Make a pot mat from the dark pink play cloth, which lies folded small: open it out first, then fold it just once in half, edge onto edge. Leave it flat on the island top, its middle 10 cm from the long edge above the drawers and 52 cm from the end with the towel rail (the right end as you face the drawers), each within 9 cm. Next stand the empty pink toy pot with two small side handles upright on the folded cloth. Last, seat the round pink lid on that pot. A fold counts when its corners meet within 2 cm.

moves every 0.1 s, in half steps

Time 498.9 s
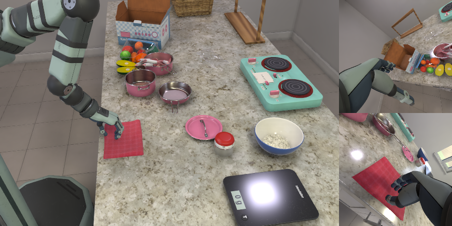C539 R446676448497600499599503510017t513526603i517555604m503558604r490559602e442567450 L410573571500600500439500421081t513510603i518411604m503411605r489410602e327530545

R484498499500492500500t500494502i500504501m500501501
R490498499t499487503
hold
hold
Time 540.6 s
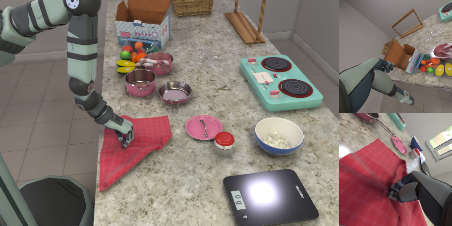C539 R459681443500600500599500489000t512531605i518542605m503541605r489538603e442566454 L410573571500600500439500421081t513510603i518411604m503411605r489410602e327531545

R496500499t502517495i499493497m501499498
R497494497t502517495i499492497
R500484497500500503500
R501470496
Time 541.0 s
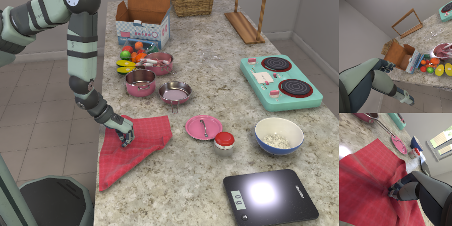C539 R459679443498600500599502489000t512534605i518543606m504543605r489538603e442565455 L410573571500600500439500421081t513510603i518411604m503411605r489410602e327531545

R503462497500500503500m500496498
R500464497
R500474497
R500486497
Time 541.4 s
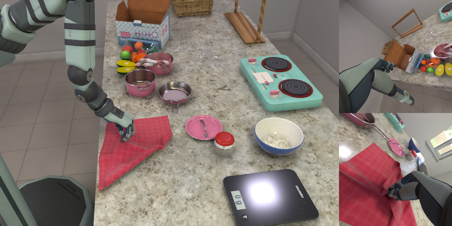C539 R460673442497600500599503489000t512534605i518543606m504543605r489538603e440559459 L410573571500600500439500421081t513510603i518411604m503411605r489410602e327530545

R499496499501500501500
hold
hold
hold
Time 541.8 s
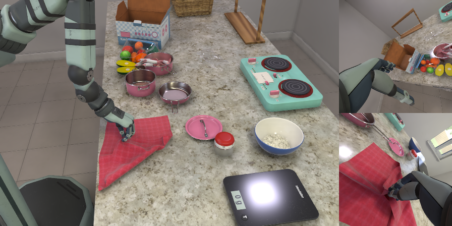C539 R460673442497600501599504489000t512534605i518543606m504543605r489538603e440559459 L410573571500600500439500421081t513510603i518411604m503411605r489410602e327531545

hold
R500492494500504500500
R506486489501508501500
R517478480501514504500
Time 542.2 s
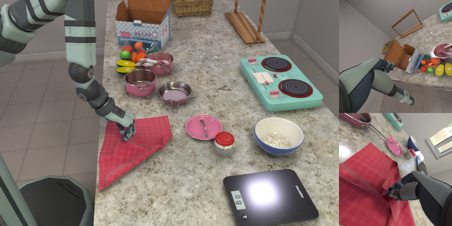C539 R461671441496600501599504486000t512534605i518543606m504543605r489538603e440558461 L410573571500600500439500421081t513510603i518411604m503411605r489410602e327531545

R523470472503520508500
R531464463504526510500
R535464459506530511500i499491496
R539468455507532513500
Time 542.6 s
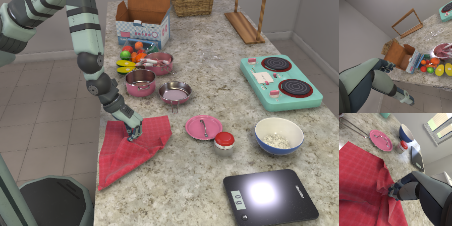C539 R467665435490599505595511470000t512534605i518543606m504543605r489538603e437553466 L410573571500600500439500421081t513510603i518411604m503411605r489410602e327531545

R539472452509532514500
R541476450510532513500
R541480453510530513500
R541484453510530513500
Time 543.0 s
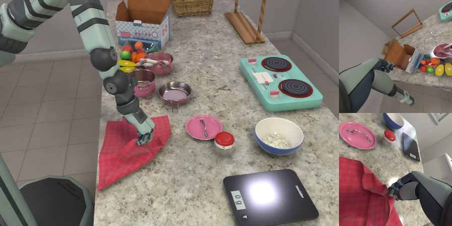C539 R477660425482597515584523450000t512535605i519543606m504543605r489538603e437554463 L410573571500600500439500421081t513510603i518411604m503411605r489410602e327531545

R541488453511530511500
R539498452513532510500
R538504453513532510500
R539510452513530510500t502514495
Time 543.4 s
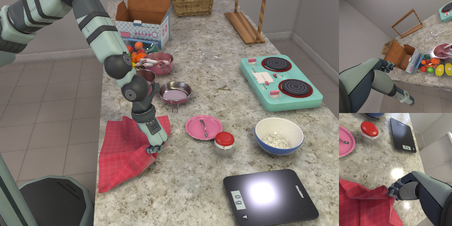C539 R487660415479593530566536434000t512535605i519543606m504543605r489538603e439559454 L410573571500600500439500421081t513510603i518411604m503411605r489410602e327530545

R541514453514530508500
R538520453513530507500
R537526455511530506500
R537540457511530503500
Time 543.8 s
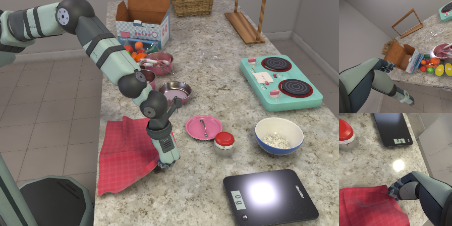C539 R496665406482588543548546426000t512536605i519543606m504543606r489538603e440571441 L410573571500600500439500421081t513510603i518411604m503411605r489410602e327530545

R535550459508528500500
R527548467504522499500
R520538474500518497500
R514532483499514499500
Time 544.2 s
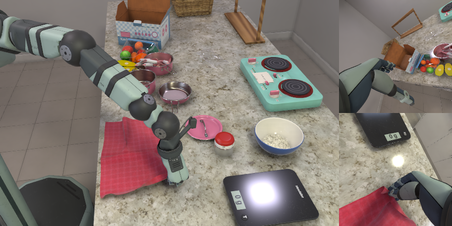C539 R503675400489587548536549421000t512536605i519543606m504544606r489538603e439588432 L410573571500600500439500421081t513510603i518411604m503411605r489410602e327530546

R510526490499510499500
R504518493499506499500
R501510490500506497500
R496502490
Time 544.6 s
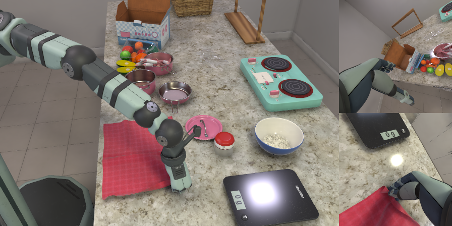C539 R505679398492587548532548418000t512536605i519543606m504544606r489538603e439598431 L410573571500600500439500421081t513510603i518411604m503411605r489410602e327530546

hold
hold
hold
hold
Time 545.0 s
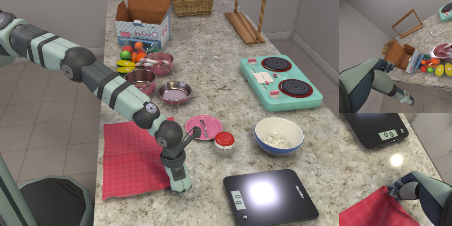C539 R505679397492587549532548419000t512536605i519543606m504544606r489538603e439599430 L410573571500600500439500421081t513510603i518411604m503411605r489410602e327530545

hold
R494496503496498501500
R496496501490496504500t501508496i498494498m500498498r500504500
R496496499482494504500t501497499i499504500m500506500r499511501
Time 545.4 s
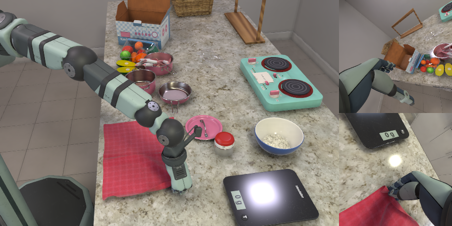C539 R505679397490589544533545417000t512535605i518543606m503544605r489540602e439599432 L410573571500600500439500421081t513510603i518411604m503411605r489410602e327530545

R496496496475494506500t501487499i499513500m500512499r500518501
R499496490470496499500t501486500i499515500m500513500r500513500
R497498483469498494500t500487500i500512499r501507499
R497498480467500490500t500494500i500505499r501505499
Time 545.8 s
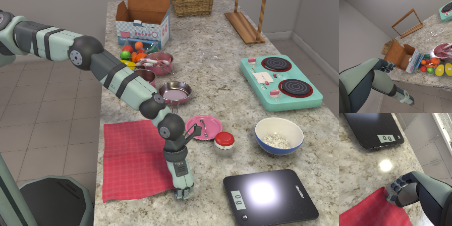C539 R506679394490596527535529411021t513523604i518557606m503556605r489554603e443595437 L410573571500600500439500421081t513510603i518411604m503411605r489410602e327530546

R497498480466500489500t500498500i500501500
R499496482467500487500
R497494483467500487500
R496488484469500489500
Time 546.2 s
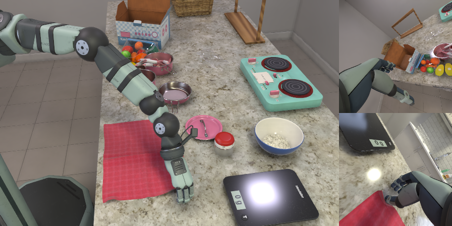C539 R506679389500600501537501407024t513521604i518558606m503558605r490558602e445592444 L410573571500600500439500421081t513510603i518411604m503411605r489410602e327530545

R497480486475500492500
R494462492484498493500
R486448497
R462446507500494500500
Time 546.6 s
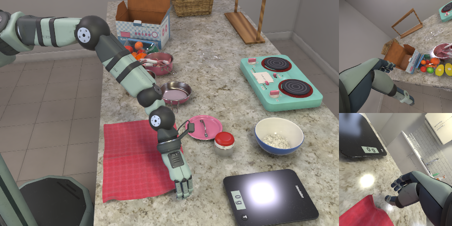C539 R505671387504600492538491408024t513521604i518558606m503558605r490558602e446586448 L410573571500600500439500421081t513510603i518411604m503411605r489410602e327530545

R436454516506492503500
R418464523510490504500
R412472526511490506500
R428482522510490504500
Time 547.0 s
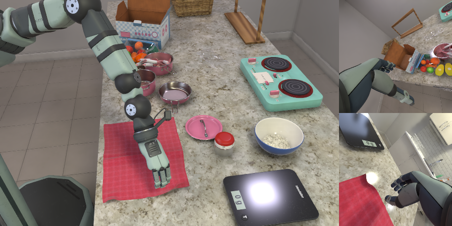C539 R489665392501600498545497411024t513521604i518558606m503558605r490558602e443569451 L410573571500600500439500421081t513510603i518411604m503411605r489410602e327530545

R451490513507494504500
R475496506
hold
hold
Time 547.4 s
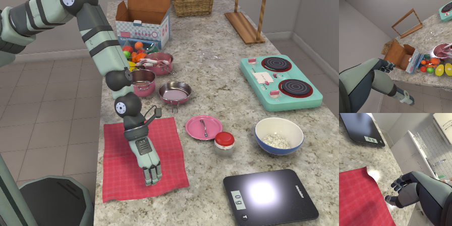C539 R485664393500600500546500411024t513521604i518558606m503558605r490558602e441564452 L410573571500600500439500421081t513510603i518411604m503411605r489410602e327531545

hold
R490498513
R483498526500502500500
R475498545500506500500
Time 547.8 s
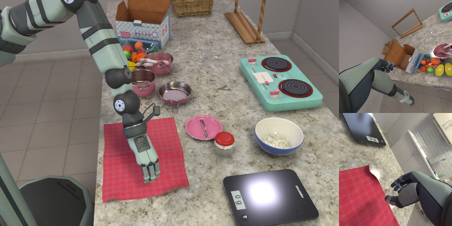C539 R483664396500600500545500411024t513521604i518558606m503558605r490558602e441563453 L410573571500600500439500421081t513510603i518411604m503411605r489410602e327530545

R465500564500510500500
R457500581500512500500
R451502589500512500500
R449502594500512500500
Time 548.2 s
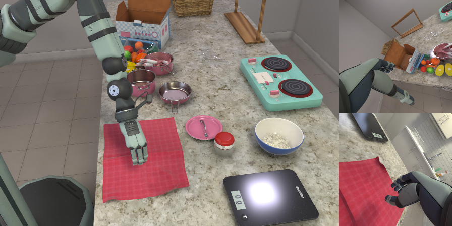C539 R474665413500600500538500407024t513521604i518558606m503558605r490558602e440558463 L410573571500600500439500421081t513510603i518411604m503411605r489410602e327530545

R449502594500514500500
R451502592500514500500
R451502592500514500500
R448502592500514500500
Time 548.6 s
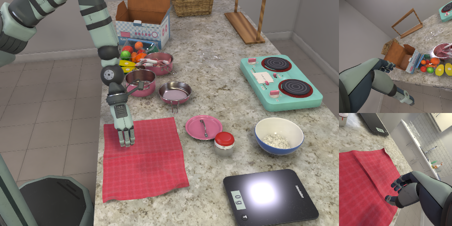C539 R464665432500600500528500404024t513521604i518558606m503558605r490558602e438554474 L410573571500600500439500421081t513510603i518411604m503411605r489410602e327530545

R448504592501512501500
R447508591501512501500
R447512591503512500500
R447516588503512500500
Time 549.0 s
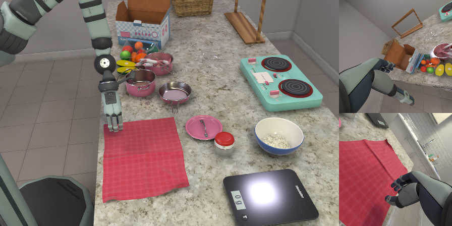C539 R453668451500600501520501402024t513521604i518558606m503558605r490558602e435553486 L410573571500600500439500421081t513510603i518411604m503411605r489410602e327530545

R449518582503510500500
R458524568501508501500
R468530552501506501500
R480528531501504501500
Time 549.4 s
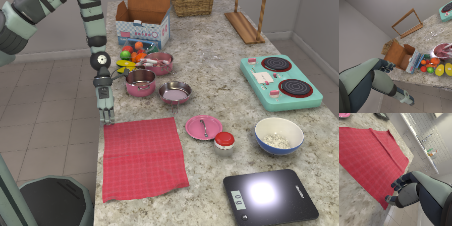C539 R445673465500600502515502401024t513521604i518558606m503558605r490558602e434557497 L410573571500600500439500421081t513510603i518411604m503411605r489410602e327531545

R489522514503502500500
R494512503
hold
hold
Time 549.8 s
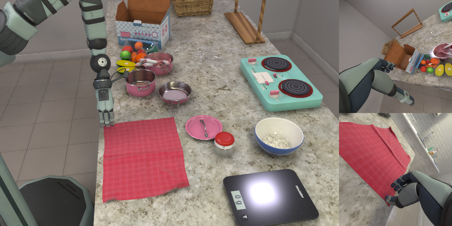C539 R444676466500600503514503401024t513521604i518558606m503558605r490558602e435560498 L410573571500600500439500421081t513510603i518411604m503411605r489410602e327530545

hold
R497500500499500499500
R494510500494500500500
R493520499490502499500
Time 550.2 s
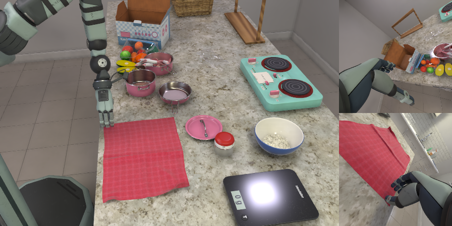C539 R444677465500600501514501401024t513521604i518558606m503558605r490558602e435562500 L410573571500600500439500421081t513510603i518411604m503411605r489410602e327530545

R493524499490502499500
R494524500
R496516499497500500500
R496506499499500499500
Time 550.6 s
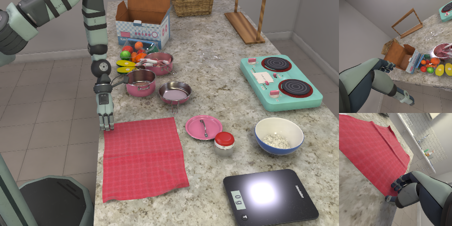C539 R443681465500600497513497401025t513521604i518558606m503558605r490558602e436568504 L410573571500600500439500421081t513510603i518411604m503411605r489410602e327530545

hold
hold
R499502499
hold
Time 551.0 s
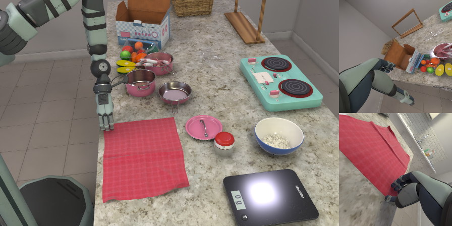C539 R443681465501600497513497401024t513521604i518558606m503558605r490558602e436568504 L410573571500600500439500421081t513510603i518411604m503411605r489410602e327531545

R497500497t499500500
R496500499
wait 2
R496500499500500500500
R496500499503500500500t499501501
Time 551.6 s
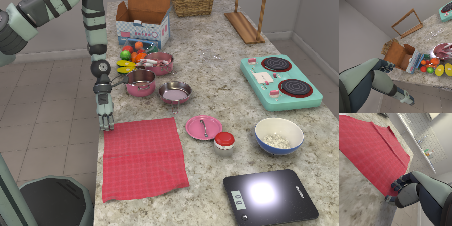C539 R443681465501600497513497401024t513521604i518558606m503558605r490558602e436568504 L410573571500600500439500421081t513510603i518411604m503411605r489410602e327531545

R497502497504500501500
hold
R496502499
hold
R497500500t499501499
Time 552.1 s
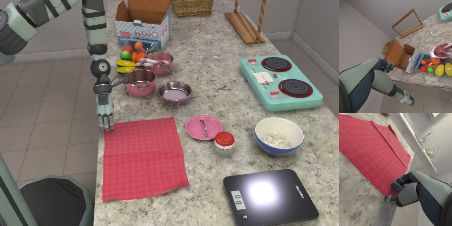C539 R443681465500600499513499401024t513521605i518558606m503558605r490558602e436567503 L410573571500600500439500421081t513510603i518411604m503411605r489410602e327531545

hold
hold
R496500499
hold
hold
hold
R497502500
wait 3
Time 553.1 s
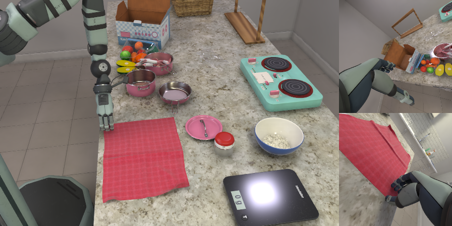C539 R443681465500600499513499401024t512521604i518558606m503558605r490558602e436567503 L410573571500600500439500421081t513510603i518411604m503411605r489410602e327530545

hold
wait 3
R497502497503500500500t500503500i500496500m500497500r500496500
Rt500504500i500494500m500495500r500495500
R497502497t500505500m500495500r500495500
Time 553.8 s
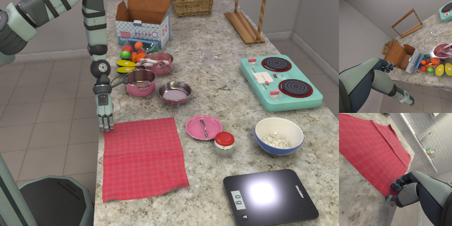C539 R443681465500600499513499401018t512524604i518554606m503554605r490554602e436567502 L410573571500600500439500421081t513510603i518411604m503411605r489410602e327531545

R497502497t500504500i500494500m500495500r500495500
Rt500504500i500494500m500495500r500495500
R499502499t500504500i500494500m500495500r500495500
R499502499t500504500i500494500m500495500r500494500
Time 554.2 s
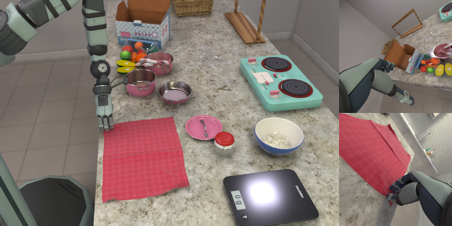C539 R443681464500600499513499401008t513528604i518548606m503549605r490548602e437567502 L410573571500600500439500421081t513510603i518411604m503411605r489410602e327531545

R500502497t500505500i500493500m500495500r500495500
Rt500504500i500493499m500495500r500494500
R499502499t500505500i500493498m500495500r500494500
Rt500505500m500495500r500494500
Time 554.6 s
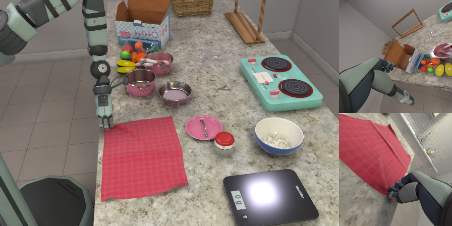C539 R443681464500600500513500401000t512532605i518540605m503543606r490541603e437567501 L410573571500600500439500421081t513510603i518411604m503411605r489410602e327531545

R499502499t500506500m500495500
Rt500507499m500495499
Rt500509499m500496499
Rt501508498i499499500m500498499
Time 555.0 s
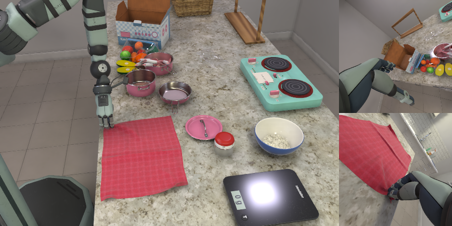C539 R444681464500600500513500401000t512534606i518541605m503539606r490538603e437567501 L410573571500600500439500421081t513510603i518411604m503411605r489410602e327531545

Rt501512496i499497499m500498499
R497496497t502517494i499492497m501495498
R497488494501500499500
R499476493503500500500
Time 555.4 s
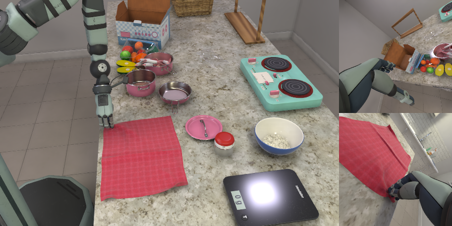C539 R444680463500600501513501401000t512538605i519542605m504538606r490538603e437566500 L410573571500600500439500421081t513510603i518411604m503411605r489410602e327531545

R497466492504500501500
R497468494
R496478496503500500500
R499488499
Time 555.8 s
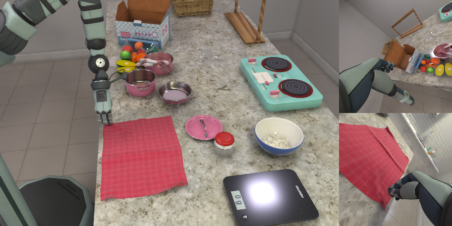C539 R443674462500600503513503401000t512538605i519542605m504538606r490538603e435559496 L410573571500600500439500421081t513510603i518411604m503411605r489410602e327530545

Rt501499500i499500500m500504500r500504500
hold
hold
Rm500501500r500501500
R496498499t500502499
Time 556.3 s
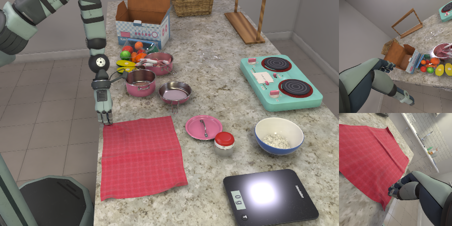C539 R444674462499600503513503401000t512536605i518543606m504541606r490542602e435558496 L410573571500600500439500421081t513510603i518411604m503411605r489410602e327531545

hold
hold
Rt501503499i500498499
hold
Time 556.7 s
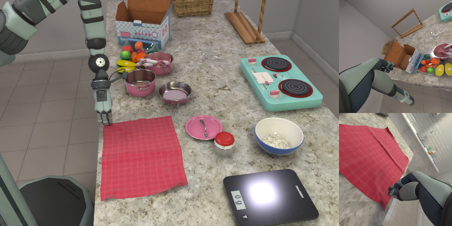C539 R444674462499600503513503401000t512536605i518543606m504541606r490542602e435558496 L410573571500600500439500421081t513510603i518411604m503411605r489410602e327530545

Rt500502499
hold
hold
hold
Ri500501500
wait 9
Ri501502500
hold
Rt500502499
hold
hold
Rm500500499
Rt500503498
hold
Rt500504499i500501500m500499500
Rt500504499m500499500r500501500
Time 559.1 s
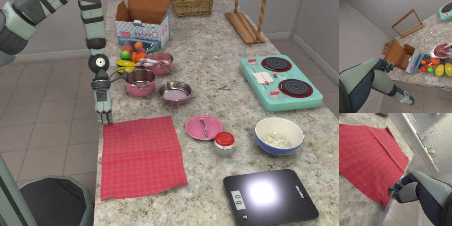C539 R444674462499600503513503401000t511535604i519541605m504541605r490542602e435558496 L410573571500600500439500421081t513510603i518411604m503411605r489410602e327530545

R496500501t500497500i501508502m500506501r499506500
R497504503499500499500t500487501i501516502m500511501r500512500
R496508504t500482500i501519501m500514500r500515500
R496510507499500499500i500517500m500514500r501510500
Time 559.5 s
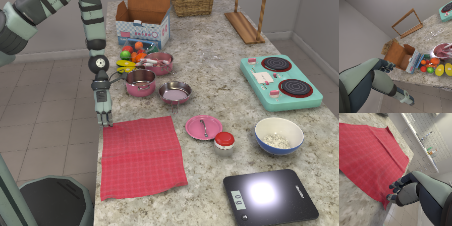C539 R443675462500600502513502401013t511525605i519552608m504550606r489552602e435560497 L410573571500600500439500421081t513510603i518411604m503411605r489410602e327531545

R496510507497500500500i499510498r500508500
R496510507497500500500t501497500
R497508506499500499500t501500500i499501499
R496504501499500499500
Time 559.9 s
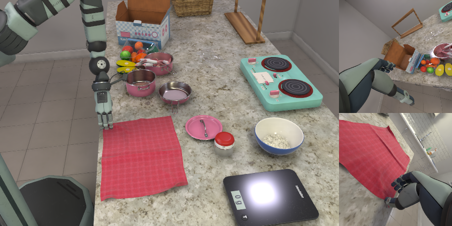C539 R443678464500600501513501401031t512517604i518561606m504560605r489560602e435563500 L410573571500600500439500421081t513510603i518411604m503411605r489410602e327530545

hold
Ri500499500
R497498500
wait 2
R497500500
R499508501
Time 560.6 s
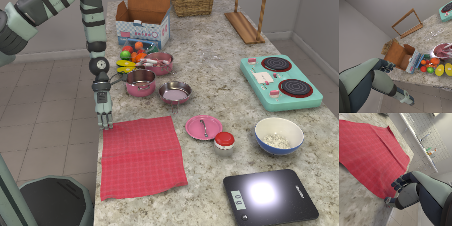C539 R443678464500600500513500401030t512518604i518560605m504560605r489560602e435563500 L410573571500600500439500421081t513510603i518411604m503411605r489410602e327530545

R499514501
R497518500
R497516500
R497510500
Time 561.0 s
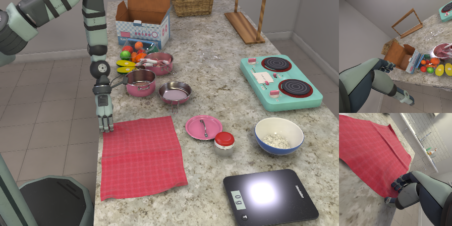C539 R443681464500600500513500401029t512518604i518559605m504559605r489560602e437567501 L410573571500600500439500421081t513510603i518411604m503411605r489410602e327530545

Rt501501500
Rm500501500
Ri499501500
R497502500
